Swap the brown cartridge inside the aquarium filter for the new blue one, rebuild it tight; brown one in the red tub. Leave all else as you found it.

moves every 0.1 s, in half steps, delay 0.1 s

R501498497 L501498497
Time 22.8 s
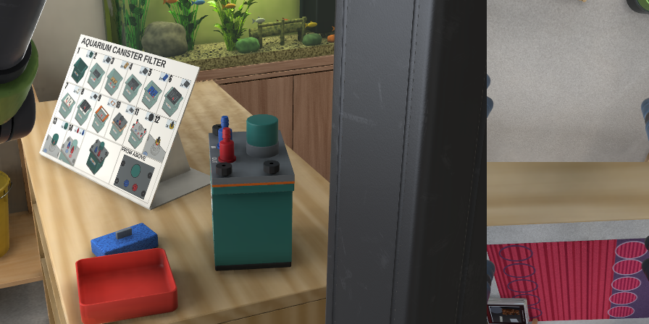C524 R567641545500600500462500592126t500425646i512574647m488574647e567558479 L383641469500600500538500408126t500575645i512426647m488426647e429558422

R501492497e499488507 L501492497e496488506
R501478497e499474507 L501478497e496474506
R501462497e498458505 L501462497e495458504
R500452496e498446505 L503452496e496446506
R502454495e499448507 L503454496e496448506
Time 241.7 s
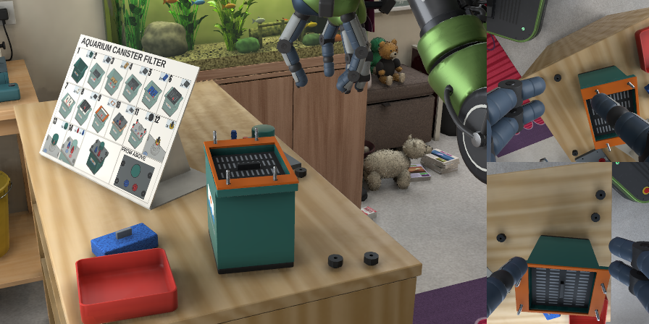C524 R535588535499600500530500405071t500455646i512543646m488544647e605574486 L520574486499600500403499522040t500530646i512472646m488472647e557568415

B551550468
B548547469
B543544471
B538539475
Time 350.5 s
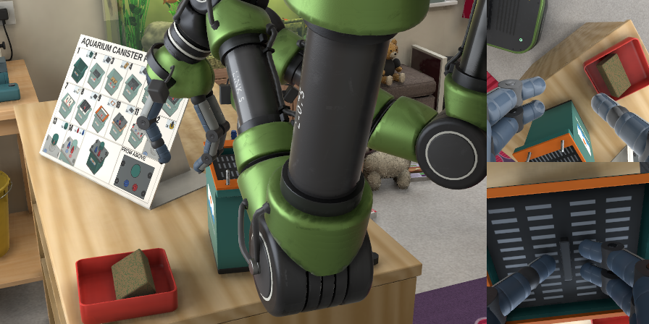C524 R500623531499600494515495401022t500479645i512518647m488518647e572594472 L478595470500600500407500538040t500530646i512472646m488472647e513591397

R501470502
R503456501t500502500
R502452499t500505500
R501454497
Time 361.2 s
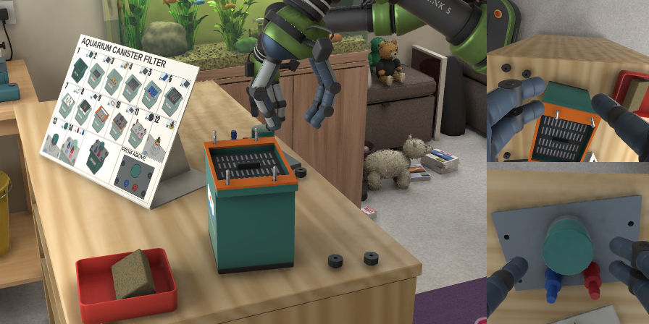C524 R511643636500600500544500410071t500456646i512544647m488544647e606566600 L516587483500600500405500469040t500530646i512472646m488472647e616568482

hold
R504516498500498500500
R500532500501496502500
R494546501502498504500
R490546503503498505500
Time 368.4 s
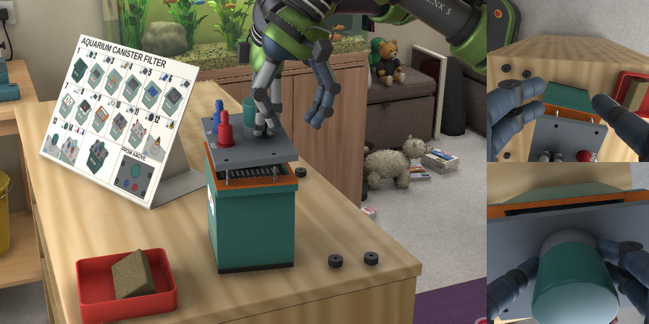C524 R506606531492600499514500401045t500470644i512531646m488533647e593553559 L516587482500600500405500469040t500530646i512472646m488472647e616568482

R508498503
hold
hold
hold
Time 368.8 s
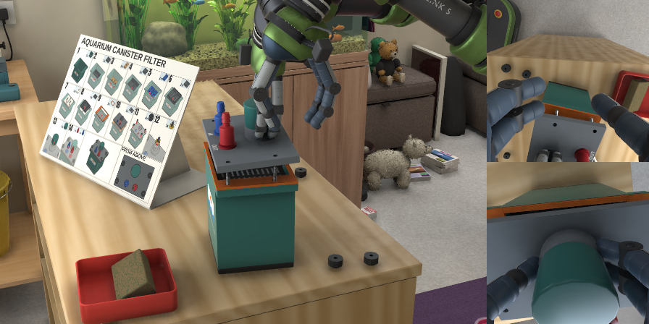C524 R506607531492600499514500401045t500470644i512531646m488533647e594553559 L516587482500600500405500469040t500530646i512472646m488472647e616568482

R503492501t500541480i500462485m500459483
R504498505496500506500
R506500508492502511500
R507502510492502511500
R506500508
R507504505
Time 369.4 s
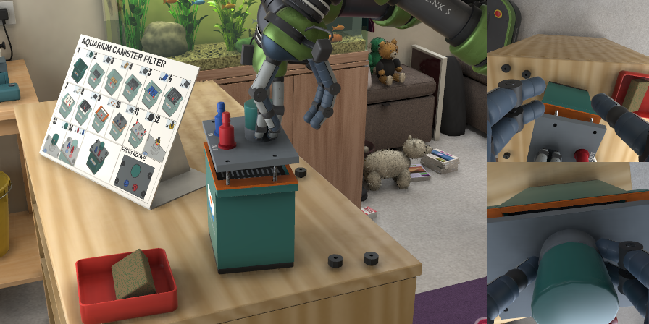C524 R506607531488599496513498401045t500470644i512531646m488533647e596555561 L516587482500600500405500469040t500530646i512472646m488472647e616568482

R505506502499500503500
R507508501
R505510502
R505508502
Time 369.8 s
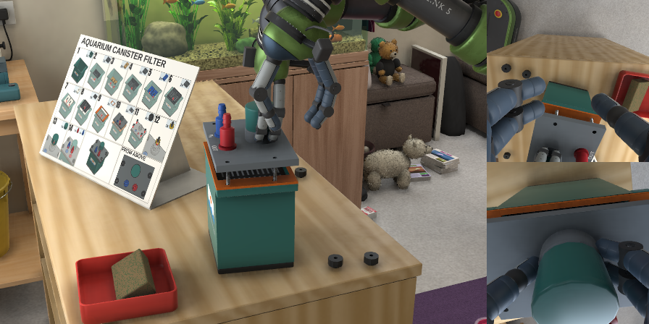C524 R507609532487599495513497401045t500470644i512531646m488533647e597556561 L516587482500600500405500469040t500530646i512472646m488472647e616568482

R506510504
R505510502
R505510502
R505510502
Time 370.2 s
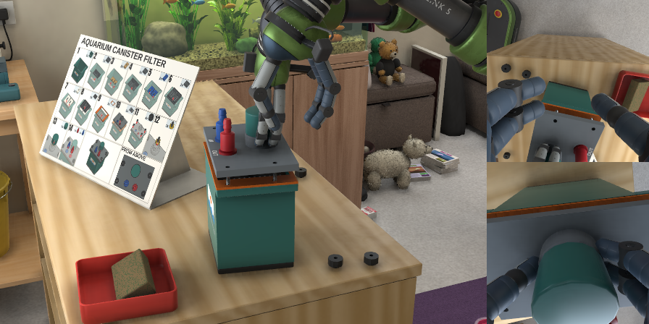C524 R507612532487599495513497401045t500470644i512531646m488533647e597556561 L516587482500600500405500469040t500530646i512472646m488472647e616568482

R505510502
R505510502
R505510502
R505508502
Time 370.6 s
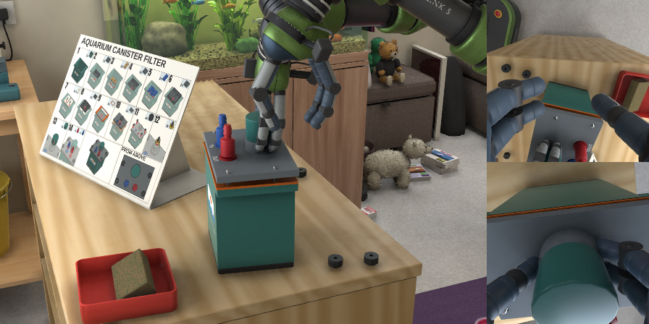C524 R507614532487599495513497401045t500470644i512531646m488533647e597556561 L516587482500600500405500469040t500530646i512472646m488472647e616568482

R505508502
hold
hold
R505494502 L505500502
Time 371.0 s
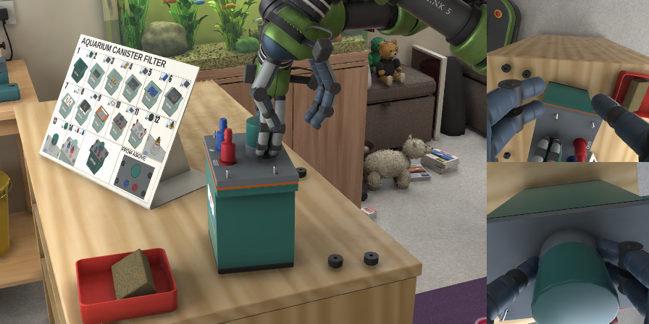C524 R507616532487599495513497401045t500470644i512531646m488533647e597556561 L516587482500600500405500469040t500530646i512472646m488472647e616568482

hold
hold
hold
hold
hold
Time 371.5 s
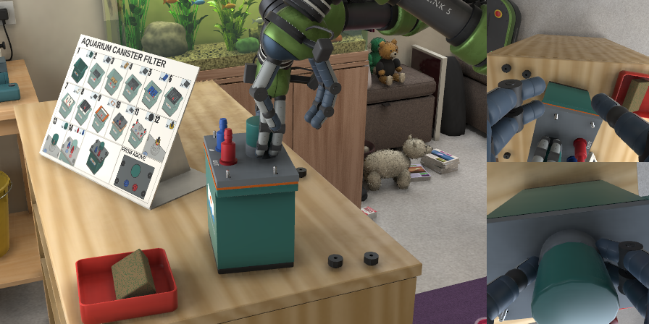C524 R507616532487599495513497401045t500470644i512531646m488533647e597556561 L516587482500600500405500469040t500530646i512472646m488472647e616568482

R505494502
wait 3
R503494501t500530489i500473492m500470490 L512510506500496500500
R502486499499500503500t500509498i500492499m500491498 L518522514500492500500
R503470501t500499500i500501500m500501500 L526536521500486500500
R503448501t500498500i500502500m500502500 L531548527500482500500
R505426502t500498500i500503500m500503500 L538558533500478500500
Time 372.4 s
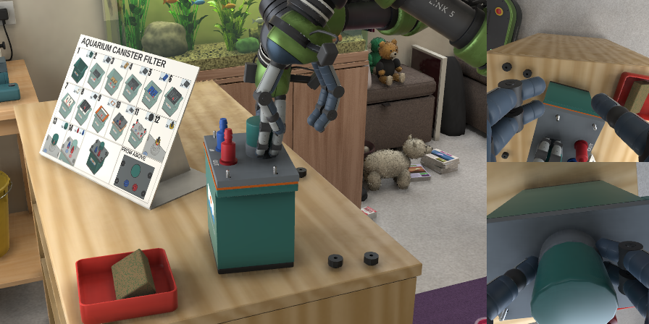C524 R507615532487599495512497401047t500468645i512532647m488534647e597556561 L518589484500600500406500466040t500530646i512472646m488472647e618569483

R507416505500498500500t500496500i500504500m500505500 L543566539500474500500
R514422515500494500500t500488501i500510500m500510500 L544572541500472500500
R525438533502486499500m500508500 L543574544500472500500
R542462560504480498500i500507500 L542576542500472500500
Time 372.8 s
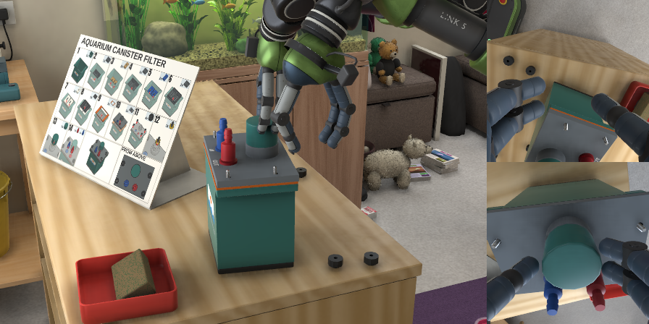C524 R508602533487599495514497401061t500461645i512539647m488541647e598557562 L524600490500600501412501452040t500530646i512472646m488472647e627572484

R556484584505474496500t500496500 L544576541502472499500
R562508606505472496500i500502500 L547578542502472499500
R561530617504470494500 L547580542502472499500
R551554620504474494500 L546580540500472500500
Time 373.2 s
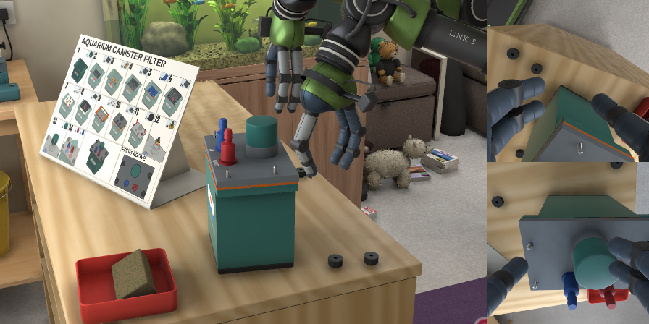C524 R516599546490599495527498404071t500455645i512543647m488544647e609565571 L531612496501600501421501439040t500530646i512472646m488472647e633573485

R539572619504478494500 L545578538500472500500
R530586612504482494500 L543578539502472499500
R522594611504484494500 L541580538502472499500
R519598609502486495500 L541580538502470499500
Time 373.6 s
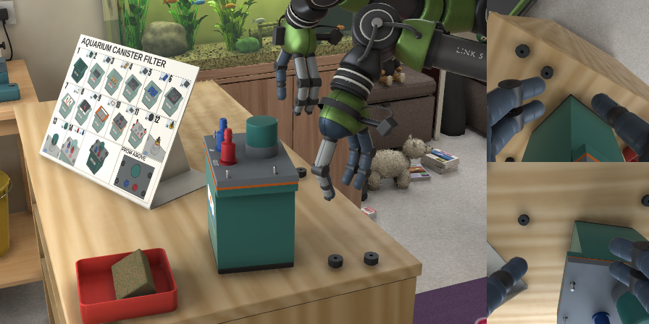C524 R522610564494600496539498408071t500455645i512544646m488544647e619570581 L537624502501600502431502428040t500530646i512472646m488472647e636574485

R518598607502486495500 L541578538502470499500
R518600607502486495500 L542574537501472497500
R519602604502486495500 L542570537501474497500
R519604604501486497500 L542566536501476497500
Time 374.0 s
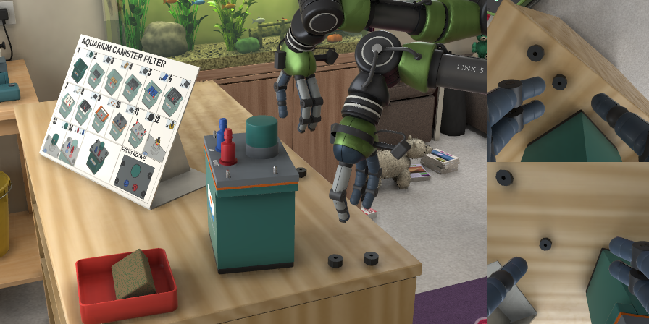C524 R524626581498600496546497411072t500455645i512544646m488544647e624572586 L543637508501600503444503417040t500530646i512472646m488472647e637574486

R518602602501484497500 L540560532502476499500
R518596598501484497500 L536554529502478499500
R517584590501484497500 L533550526502480499500
R519572575502484499500 L528544522502484499500
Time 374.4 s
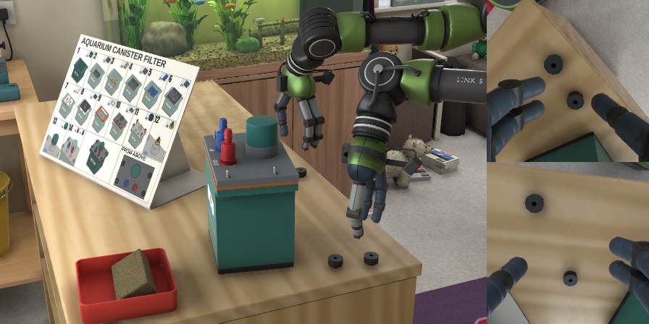C524 R527641598501600496554496416072t500455645i512544646m488544647e627573589 L549646513501600504455504411040t500530646i512472646m488472647e637574487

R518562560502486499500 L524538517502488499500
R515552541 L519532511500492500500
R512544525500494500500 L514528506
R508528512
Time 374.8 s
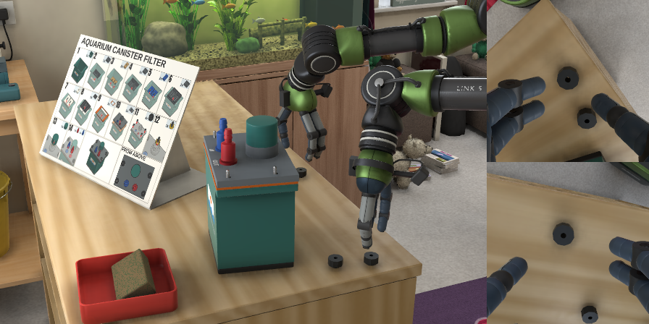C524 R529651607502600496560496420072t500455645i512544646m488544647e627573591 L552652516501600504461504408040t500530646i512472646m488472647e636573488

hold
hold
hold
hold
hold
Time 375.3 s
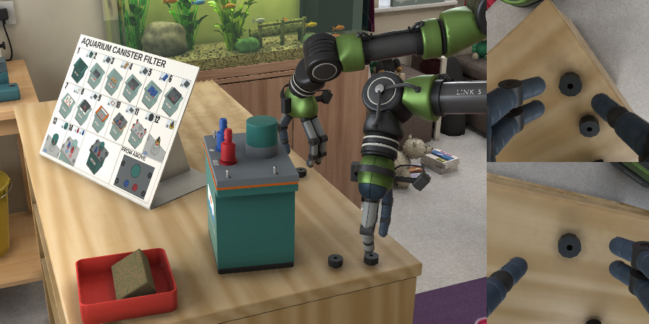C524 R529654608502600496560496420072t500455645i512544646m488544647e627573591 L553654516501600504461504408040t500530646i512472646m488472647e636573488

R504500498
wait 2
R505514497t500509500i500492500m500492500 L503518496t500496499i500502500m500502500
R507530497t500512500i500488500m500489500 L500534496t500489497i500507498m500508498
R508542498t500512500i500488500m500488500 L499546494t500495499i500503500m500503500
R506542499t500512500i500488500m500488500 L500546496t500488497i500509498m500509498
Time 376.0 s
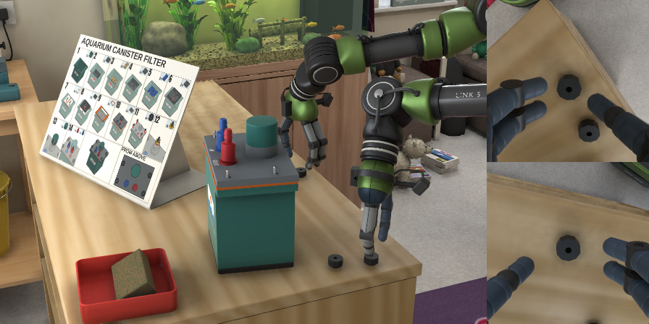C524 R530657608502600496560495420053t500465645i512534647m488535647e626573591 L552658516502600504461504408028t500522644i512477646m488477646e635573489

R504536500t500505499i500496499m500496499 L503540496t500504502i500498501m500498501
R504528498t500520494i500485496m500485496 L505532497m500497501
R504518498t500502500i500499500m500498500 L504520498
Rt500516496i500488498m500486497
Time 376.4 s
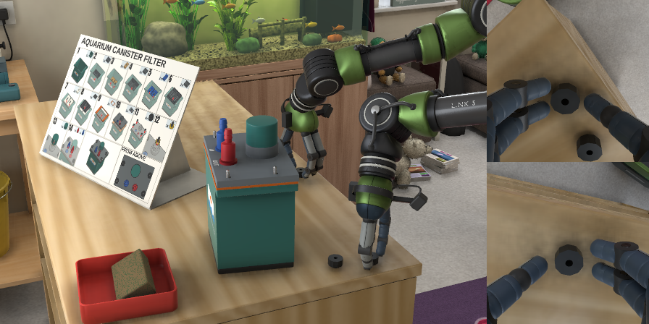C524 R530663608502600496560495420026t500480643i512523645m488524645e624572591 L552663516502600504461504408032t500524645i512476646m488476647e633573490

Rt500494503i500502502m500502502
Lt500503500
Rt500491503
L504504498502500499500t500504500
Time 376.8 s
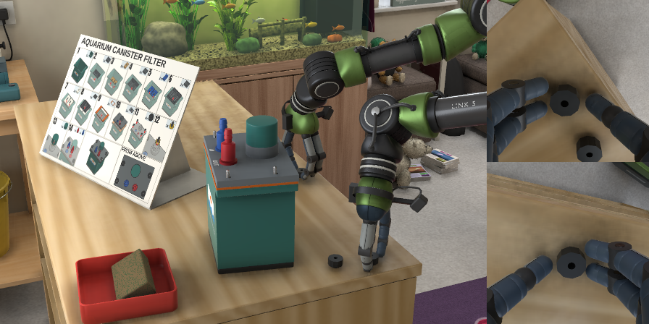C524 R530663608502600496560496420032t500475645i512524646m488525647e624572591 L552663516501600503461504408032t500524645i512475646m488475647e632573490

R504500498m500501500 Lt500504501
Lt500504501
Lt500505501
Rt500505500i500492500m500491500 Lt500494501i500508500m500509500
Ri500490500m500489500 Lt500497500i500503499m500504499
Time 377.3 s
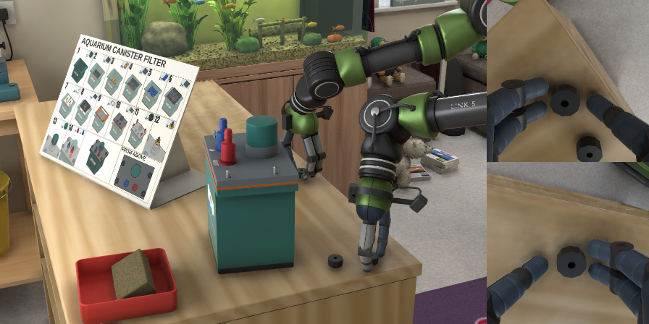C524 R530663608502600496560496420034t500474646i512525646m488525647e624572591 L552663516501600504462504408033t500525645i512475646m488475647e632573490

Rt500505500i500495500m500494500 Lt500482494i500514496m500515495
Rt500505500i500495500m500495500 Lt500467483i500526489m500526489
Rt500505500 Lt500460474i500533484m500532484
Rt500501500i500499500m500499500 Lt500467478m500530485
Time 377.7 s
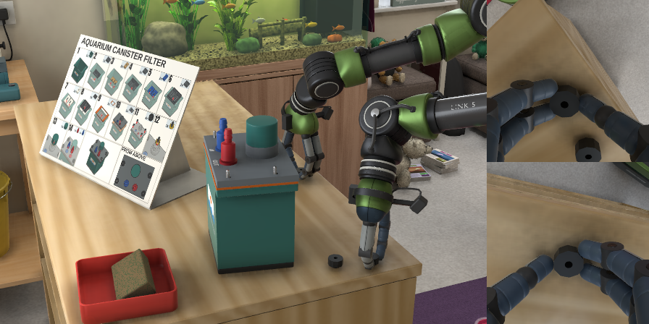C524 R530663608502600496560496420020t500480646i512517647m488517647e624572591 L552664515502600504462504408013t500514642i512484644m488484644e632573490

Rt500512495i500490496m500490496 Li500530485m500531485
Rt500523489i500482492m500481492 L504500500t500469481i500531484m500531484
Rt500526487i500480491m500479491
Rt500523489i500480492m500481492
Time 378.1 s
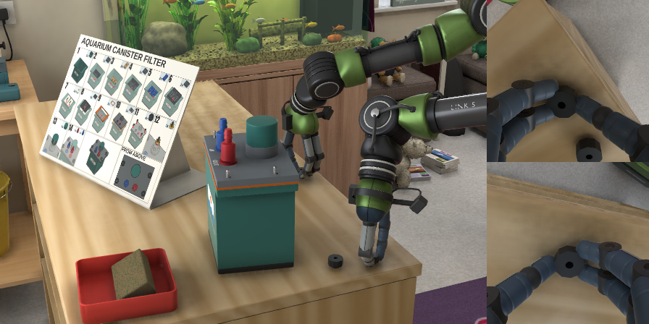C524 R530663608502600496560496420014t500483644i512515646m488514646e624572591 L552664515502600504461505408012t500513641i512484645m488484645e633573490

R501488497500498500500i500479491m500484493 L502488499
R497470493501496502500t500520490m500487494 L500468500
R488450479501488502500t500520491 L492442497
R473438462501480502500t500519491i500480491 L481420493
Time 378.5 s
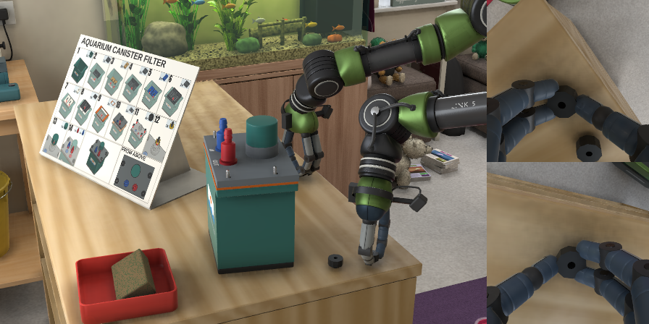C524 R529661607502600496561496421012t500485644i512516646m488511645e625573591 L552661516502600504461505408012t500513641i512484645m488484645e634573489

R458426445500472500500 L467402491
R444418434500466500500m500487494 L455388490500498500500
R437412428500462500500 L447382492t500469482m500532483
R436408427500460500500t500520491i500479491m500485494 L443378492
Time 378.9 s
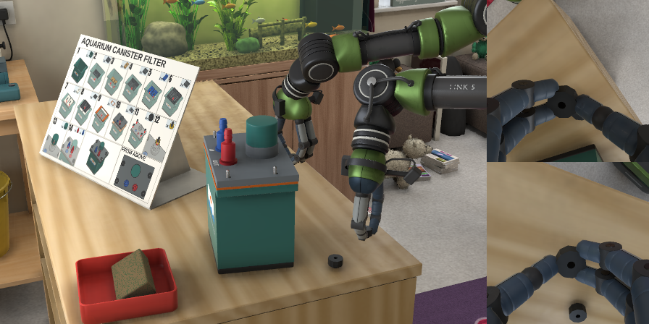C524 R522649599502600497572496431012t500485644i512516646m488512645e623572589 L546645514501600505462505408012t500513641i512484645m488484645e633573489

R438404426500460500500 L441378493
R443402428500460500500t500521490i500478490m500483493 L439380489
R443400428500460500500 L434384487500498500500
R441402424500460500500 L429390485
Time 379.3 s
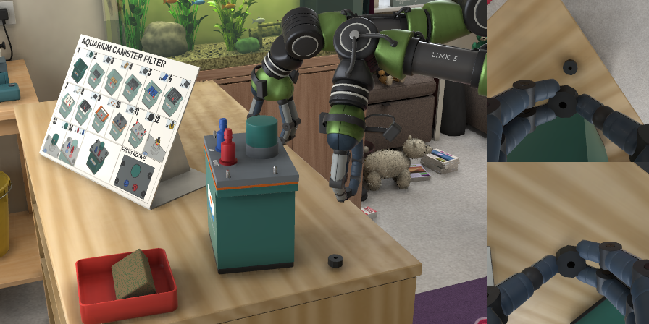C524 R513636589503600498584496446013t500484644i512516646m488513646e618571588 L538628513501600505462505408012t500514642i512484644m488485645e628571490

R438404421500462500500t500520491i500479491 L415400485
R436406418500462500500 L401412483
R435410416500462500500 L389428482497500499500
R438416412500462500500 L382444481
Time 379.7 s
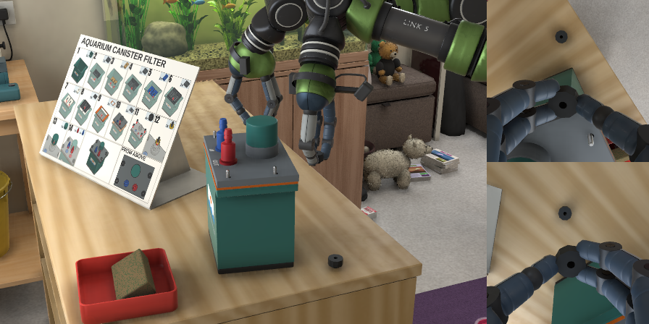C524 R501619575503600499595497468013t500484644i512516646m488513646e606566583 L522610511502600505463505407012t500514642i512485644m488485645e611565495

R441428411500464500500 L384460480
R448440410500468500500t500519492m500484493 L386470484500500504500
R457454414498472501500 L394476487501500506500
R460464422498476501500 L404480490502500508500
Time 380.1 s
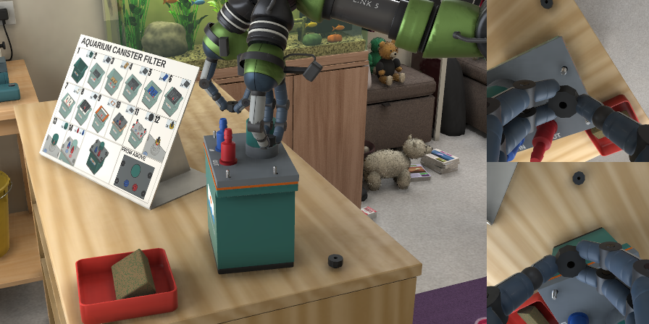C524 R491607561504600500599496487013t500484644i512516646m488513646e595560578 L503604508502600504463504407012t500514642i512485644m488485645e595555497

R469478435499480503500 L421486492503500510500
R476490454 L441488497
R484498472498492505500t500518492i500481492m500485494 L458484500
R491496486 L473476504502500514500
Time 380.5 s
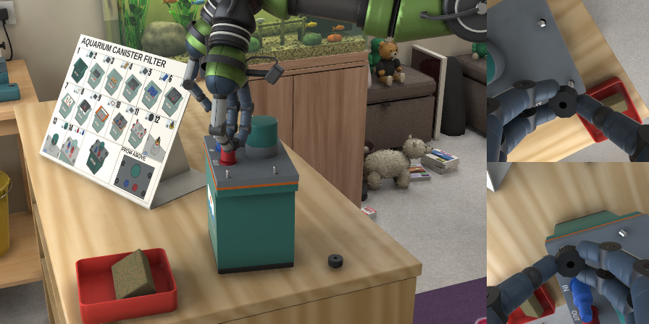C524 R486606551505600501600495497013t500484644i512515646m488513646e591556574 L492606507503600504463505407012t500514642i512485644m488485645e587547498

hold
hold
Lt500469482m500531482
hold
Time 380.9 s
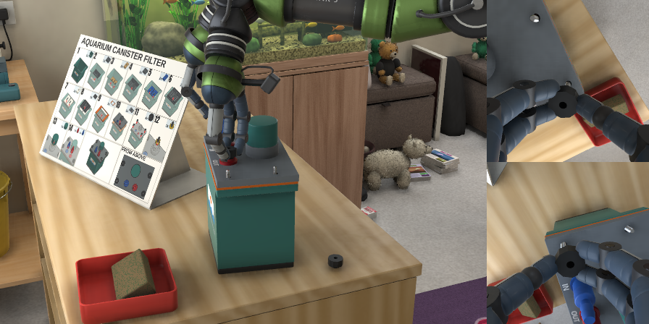C524 R486608551505600500600495499013t500484644i512515646m488513646e591556574 L492609507503600504463504407012t500514642i512485644m488485645e587548498

R492480497 L478456504
R488482493502500504500 L479464501
R483486488504500503500 L480472501506500517500
R482492486 L479476501
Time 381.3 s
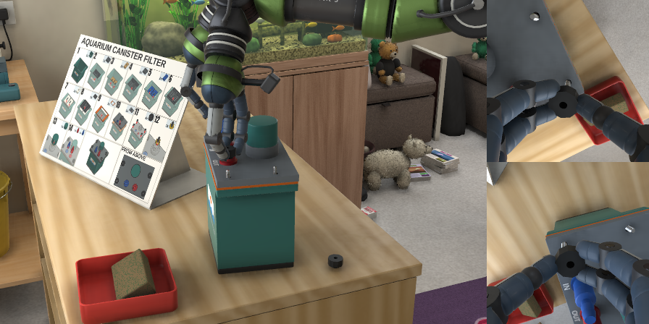C524 R486608551505600501600495498013t500484644i512515646m488513646e590555574 L492609507503600504463504407012t500514642i512485644m488485645e587548498

R486494489 L477474502
R488490493500500509500 L478472504503500516500
R487486495 L478470506
R487482495 L478466506
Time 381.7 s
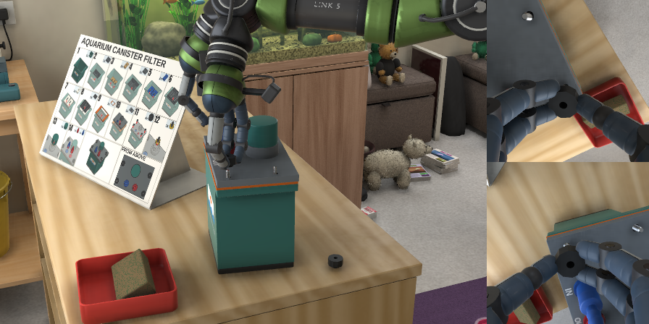C524 R485612550508600503600492498013t500484644i512515646m488513646e588553572 L492612506501600505463505407012t500514642i512485644m488485645e587549497

R487478495 L477462507
R485472496 L473456509504500518500
R484470499 L472454511
R486468498 L474454510
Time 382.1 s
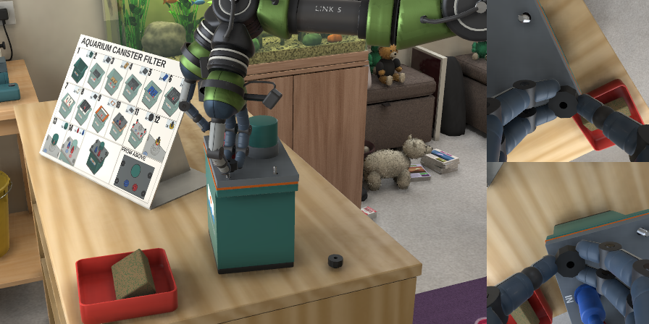C524 R485613550508600504600492498013t500484644i512515646m488513646e588553572 L492614506501600505463505407012t500514642i512485644m488485644e588549497

L476454509
R488468494t500517493i500480491 L478456509
L478456506502500514500
R489468492
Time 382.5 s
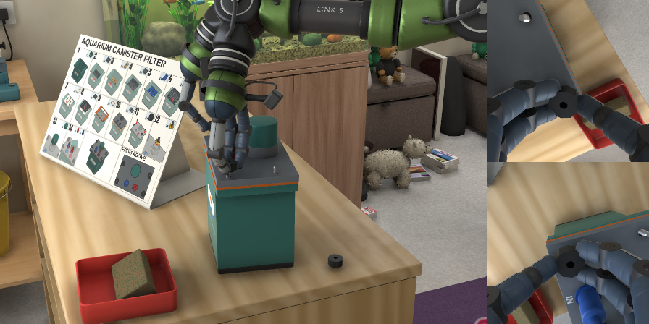C524 R485614550507600504600493498013t500484644i512515646m488513646e588553573 L492614506500600505463505407012t500514642i512485644m488485644e588549497

R487466491 L478456504
R486466489 L475454503
R484464490 L473454504
R482464491496500511500i500481492m500487495 L471454505
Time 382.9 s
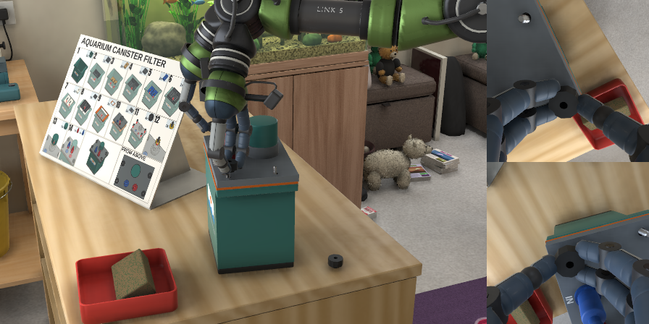C524 R485614550507600504600493498013t500483644i512515646m488512646e588553572 L492614506501600504463504407012t500514642i512485644m488485644e588549497

R480462492 L471452505
R481464493 L470452508
R480464496 L469452510504500518500
R483464497t500516494i500482492m500487494
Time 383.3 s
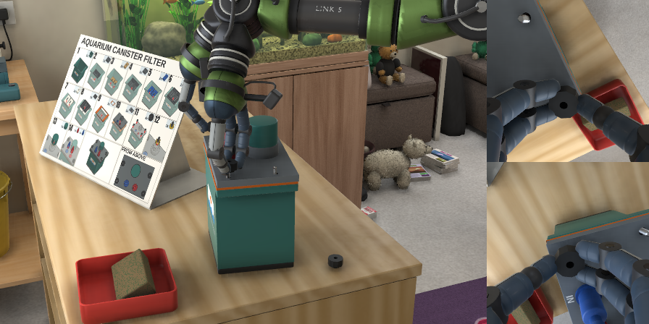C524 R485614550507600503600493498013t500484644i512515646m488513646e587553572 L492614506501600504463504407012t500514642i512485644m488485644e587548497

R484464499 L472452511
L473452509
R485466496m500488495 L474454506
hold
